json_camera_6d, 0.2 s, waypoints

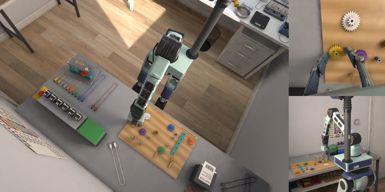R -62 182 1162, -11 39 91, 94 34 -3, 62. Base. Camera 1173, 11 -40 -91
{"arm": {"position": [-0.062, 0.182, 1.162], "rotation": [0.323, -0.855, 0.406, 0.940, 0.340, -0.033], "gripper": 0.062}, "base": [0.000, 0.000, 0.000]}

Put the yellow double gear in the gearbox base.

{"arm": {"position": [-0.063, 0.182, 1.163], "rotation": [0.323, -0.854, 0.407, 0.940, 0.340, -0.033], "gripper": 0.062}, "base": [0.000, 0.000, 0.000]}
